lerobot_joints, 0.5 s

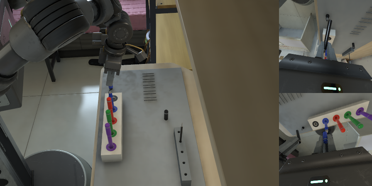R joints 135 24 -128 113 -56 44 10, 435 -191 1086, -23 6 -97, -24 -97 0, 14. L joints 98 15 -86 104 -60 18 76, 448 -56 1040, -17 -53 -83, 94 -34 2, 11. Torso joints 721. Base. Camera 382 -942 1742, 14 70 -70, 97 -24 -4
{"right_j1.pos": 134.6, "right_j2.pos": 24.2, "right_j3.pos": -127.5, "right_j4.pos": 113.5, "right_j5.pos": -56.1, "right_j6.pos": 43.8, "right_j7.pos": 9.8, "right_grip.pos": 13, "left_j1.pos": 97.5, "left_j2.pos": 15.1, "left_j3.pos": -86.5, "left_j4.pos": 103.8, "left_j5.pos": -59.8, "left_j6.pos": 17.7, "left_j7.pos": 76.5, "left_grip.pos": 10, "t1.pos": 721.2, "forward.pos": 0.0, "left.pos": 0.0, "turn_left.pos": 0.0}

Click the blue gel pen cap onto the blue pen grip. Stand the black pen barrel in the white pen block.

{"right_j1.pos": 135.5, "right_j2.pos": 24.7, "right_j3.pos": -127.8, "right_j4.pos": 114.6, "right_j5.pos": -56.4, "right_j6.pos": 44.4, "right_j7.pos": 8.2, "right_grip.pos": 0, "left_j1.pos": 81.1, "left_j2.pos": 17.0, "left_j3.pos": -79.8, "left_j4.pos": 120.4, "left_j5.pos": -42.6, "left_j6.pos": -22.9, "left_j7.pos": 99.6, "left_grip.pos": 0, "t1.pos": 720.5, "forward.pos": 0.1, "left.pos": 0.0, "turn_left.pos": 0.0}
